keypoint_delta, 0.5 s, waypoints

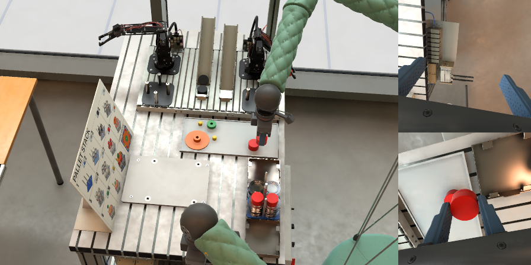R 217 1524 1209, 0 100 1, -10 1 -99, 39. L -2 1324 636, 0 100 0, -20 0 -98, 110. Base. Camera 1601, 0 78 63, 100 0 0

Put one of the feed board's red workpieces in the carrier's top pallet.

R551480387500500489502500509 L501500500 B500500500
